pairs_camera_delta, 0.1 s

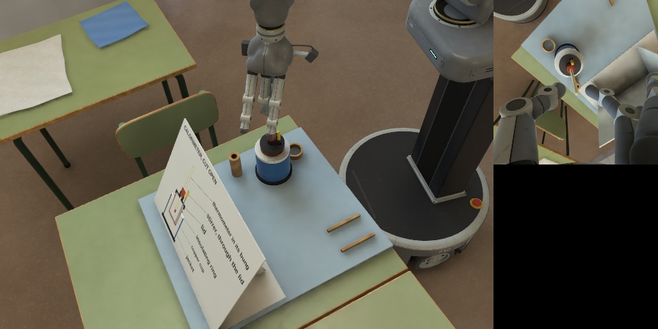R 58 -153 1060, 4 68 73, -29 71 -64, 31, tips 0 -28 176, 30 113 167, 0 26 178, -30 114 166. Base. Camera 1827, -8 -59 -80

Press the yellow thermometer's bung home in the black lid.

position x=+10 y=-34 z=-35 rotation rx=+0.2 ry=+0.3 rz=-0.2 grip=+4 thumb thumb_x=+0 thumb_y=-2 thumb_z=+0 index index_x=+0 index_y=+11 index_z=-9 middle middle_x=+0 middle_y=+2 middle_z=+0 ring ring_x=+0 ring_y=+9 ring_z=-8 | base forward=+0 left=+0 turn_left=+0.0
